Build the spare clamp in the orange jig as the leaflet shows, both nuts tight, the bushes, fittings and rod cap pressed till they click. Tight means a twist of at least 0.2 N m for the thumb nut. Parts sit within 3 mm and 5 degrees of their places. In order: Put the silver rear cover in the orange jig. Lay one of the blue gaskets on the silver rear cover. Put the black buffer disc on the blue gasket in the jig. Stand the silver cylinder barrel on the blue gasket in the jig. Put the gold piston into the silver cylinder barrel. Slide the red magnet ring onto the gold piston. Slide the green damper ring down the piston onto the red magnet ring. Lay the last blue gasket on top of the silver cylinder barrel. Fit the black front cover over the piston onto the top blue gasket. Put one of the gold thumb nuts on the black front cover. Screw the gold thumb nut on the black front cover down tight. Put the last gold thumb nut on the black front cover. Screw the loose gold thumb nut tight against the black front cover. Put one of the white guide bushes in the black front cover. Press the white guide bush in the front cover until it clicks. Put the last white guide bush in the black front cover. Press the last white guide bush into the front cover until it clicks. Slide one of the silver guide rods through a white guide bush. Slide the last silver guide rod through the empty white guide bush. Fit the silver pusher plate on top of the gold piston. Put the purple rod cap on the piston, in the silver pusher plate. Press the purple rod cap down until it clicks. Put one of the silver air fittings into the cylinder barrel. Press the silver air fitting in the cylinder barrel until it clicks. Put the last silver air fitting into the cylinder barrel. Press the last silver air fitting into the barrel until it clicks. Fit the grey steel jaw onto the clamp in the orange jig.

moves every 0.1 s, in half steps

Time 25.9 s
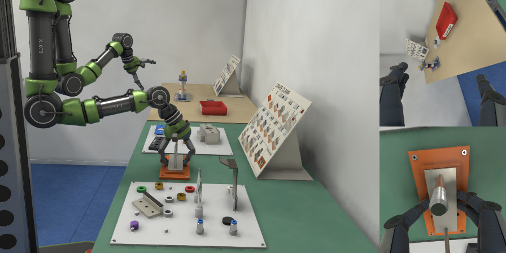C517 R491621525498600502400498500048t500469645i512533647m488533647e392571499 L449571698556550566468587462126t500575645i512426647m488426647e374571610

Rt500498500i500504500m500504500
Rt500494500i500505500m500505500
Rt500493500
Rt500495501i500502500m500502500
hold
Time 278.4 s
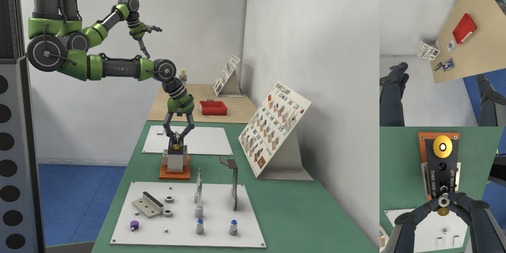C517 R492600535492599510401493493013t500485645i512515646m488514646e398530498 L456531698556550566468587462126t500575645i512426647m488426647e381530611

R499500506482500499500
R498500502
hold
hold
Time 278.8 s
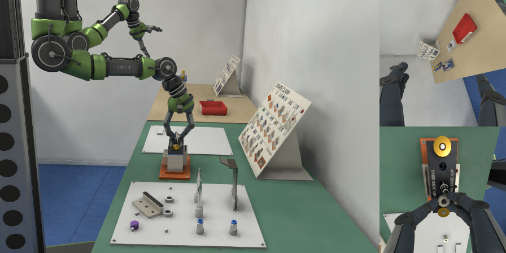C517 R492600535492600502400492494013t500485645i512515646m488514646e400530498 L456531698556550566468587462126t500575645i512426647m488426647e381530611

hold
R498500502492500499500t500504499i500495499m500499500
R499500504486500501500t500501500i500498500m500499500
R498500502486500501500t500499500i500501500m500501500
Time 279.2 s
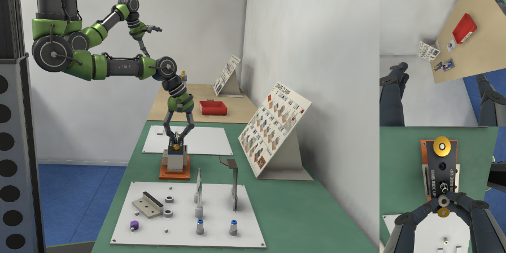C517 R492600536492600498401492494014t500484645i512516647m488514646e401530499 L456531698556550566468587462126t500575645i512426647m488426647e381530611

R498500502492500499500t500498500i500502500m500502500
Rt500496500i500503500m500504500
R498496498t500496500i500504500m500504500
R493486497502500498500m500504500
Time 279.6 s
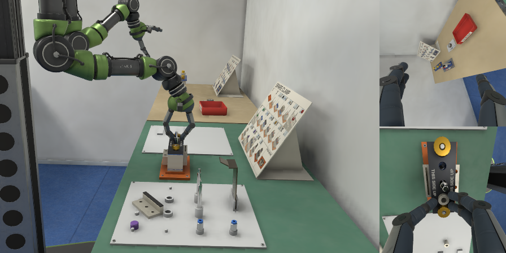C517 R492600536492600495400492494021t500480645i512519647m488518646e402530499 L456531698556550566468587462126t500575645i512426647m488426647e381530611

R487478496503500495500t500497500i500503500m500503500
R473480495504500491500m500503500
R462488495508500488500
R462502495508500488500
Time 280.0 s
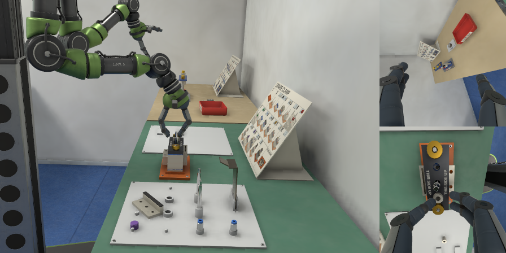C517 R488597535497600498400497494026t500478645i512521647m488521646e397529496 L456531698556550566468587462126t500575645i512426647m488426647e381530611

R473510495506500491500
R483518497
R493520497
R496522499
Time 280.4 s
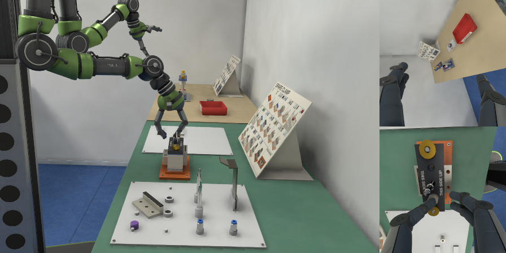C517 R486599535501600501400501494025t500479645i512521647m488521646e393528494 L456530698556550566468587462126t500575645i512426647m488426647e381530611

R496526499t500499501
R493526497
Rt500497502
Rt500496502
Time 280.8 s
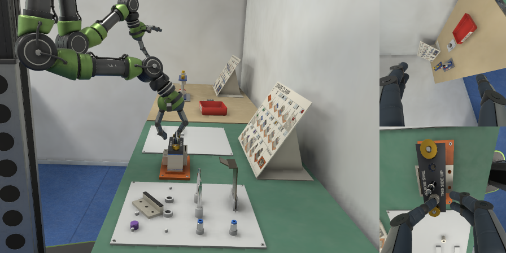C517 R486599535503600501400503494024t500480644i512521647m488521646e393528494 L456530698556549566468587462126t500575645i512426647m488426647e381530611

R491520498t500495503
R491508498
R491494498t500495503
R493482497t500495503
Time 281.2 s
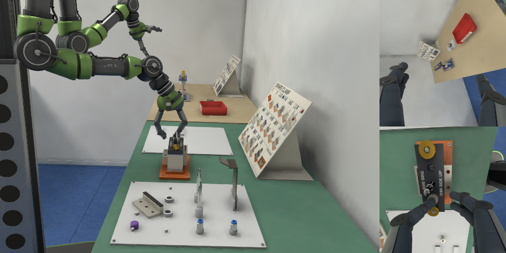C517 R485599535502600500400502494026t500478645i512521647m488521646e392528493 L456531698556550566468587462126t500575645i512426647m488426647e381530611

R496474499
R500476498t500499500
R498484498t500502499
Rt500503498
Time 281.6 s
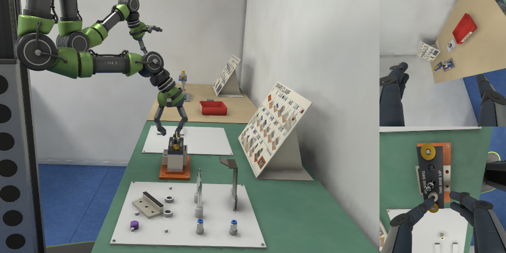C517 R485595535500600500400500494028t500476646i512521647m488521646e392528493 L456531698556550566468587462126t500575645i512426647m488426647e382530611

hold
hold
hold
R499486518t500499500i500502499m500502500
R499476541
